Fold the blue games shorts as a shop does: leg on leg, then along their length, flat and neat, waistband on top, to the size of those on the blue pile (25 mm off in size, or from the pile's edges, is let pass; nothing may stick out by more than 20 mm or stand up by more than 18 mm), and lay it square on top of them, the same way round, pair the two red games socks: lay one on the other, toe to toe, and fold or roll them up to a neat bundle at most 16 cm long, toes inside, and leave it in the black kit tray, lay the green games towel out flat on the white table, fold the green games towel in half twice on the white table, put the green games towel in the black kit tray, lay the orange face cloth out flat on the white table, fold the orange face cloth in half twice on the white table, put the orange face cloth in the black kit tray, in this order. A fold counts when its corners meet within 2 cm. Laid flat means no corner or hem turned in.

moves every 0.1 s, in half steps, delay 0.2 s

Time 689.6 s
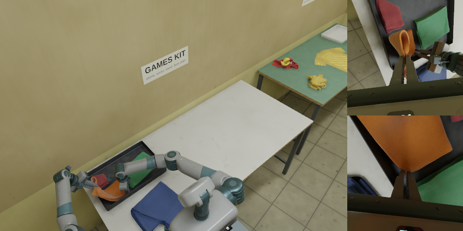C544 R395900477500600500494500600008e480824485 L352858465539588526574453548006e359810370

L500520503488498519500
L505520504488498519500
L506520505488498519500e506492522
L509520504488498519500e506492522
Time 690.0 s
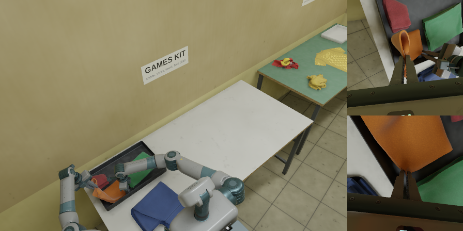C544 R395900477500600500494500600008e480824485 L352862466530593521577463552006e359809371

L509520504488498519500e506490525
L510518503488496516500
L509514504489496514500
L509510502492498511500
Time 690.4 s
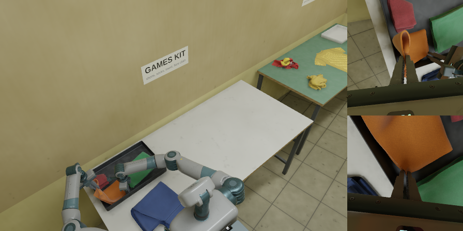C544 R395900477500600500494500600008e480824485 L353866467520597514580475555006e360808374

L509506502
hold
L503500500499500502500
hold
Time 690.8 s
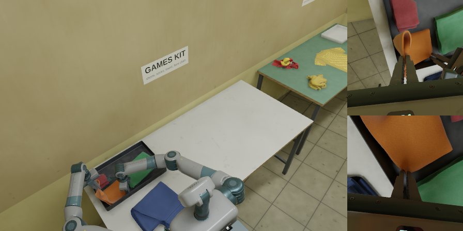C544 R395900477500600500494500600008e480824485 L354868467514598510580482557006e361807376

L503498500
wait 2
R503498500
R503494500
R503490500
R503486500
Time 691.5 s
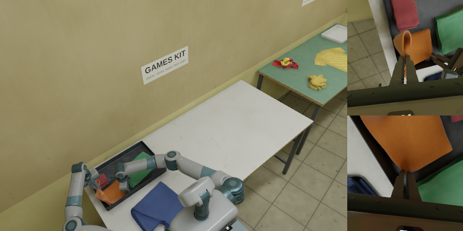C544 R395900477500600500494500600008e480824485 L354868467514599510580483557006e361807376

hold
hold
hold
R504496498
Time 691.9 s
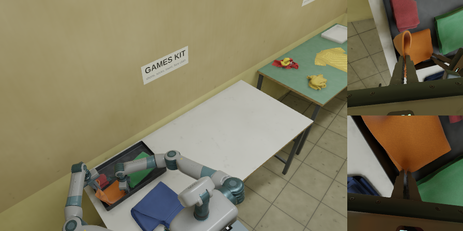C544 R395899477500600500494500600008e480823485 L354868467514599510580483557006e361807376

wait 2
R503496500500500500510
R502494501
R502490501
R503486502
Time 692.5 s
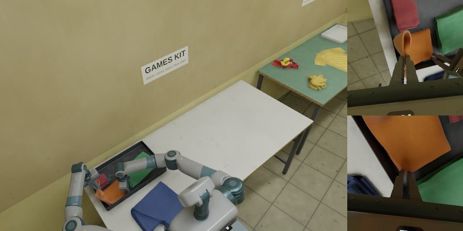C544 R395899477500600500494500600018e480823485 L354868467514599510580483557006e361807376

R503480502
R504478505
R503476502e499482502
R504478501
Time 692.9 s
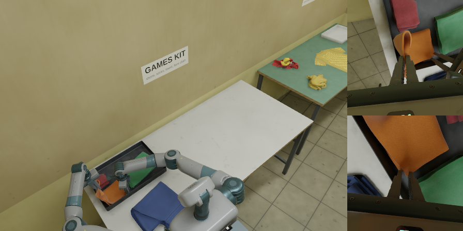C544 R395896478501600500494500600018e480822485 L354868467514599510580483557006e361807376

R503482500
hold
hold
hold
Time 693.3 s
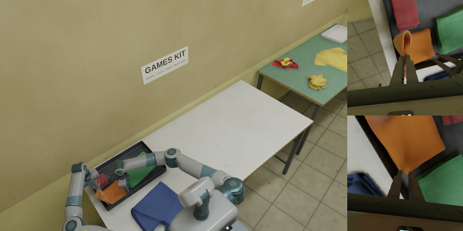C544 R395893478500600500494500600018e480819486 L354868467514599510580483557006e361807376

R503486500499496502516
R504476498499490502500
R505464494500480500500
R506462489500470500500
R507468485500462500500
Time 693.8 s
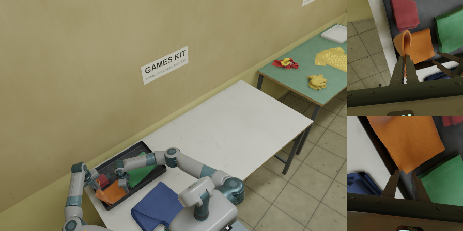C544 R395891478500600499490501600034e480817487 L354868467514599510580483557006e361807376

R509478482500456500500
R511488476500454500500
R513492472500452500500
R516494469500454500500
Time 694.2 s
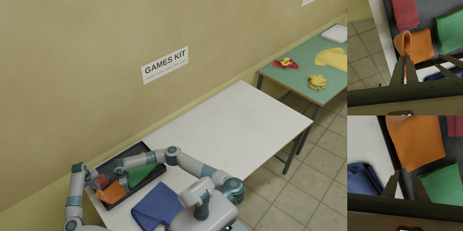C544 R396887476500600500472500596034e480815488 L354868467514599510580483557006e361807376

R516494469500460500500
R512496474500468500500
R509498482500478500500
R507498490
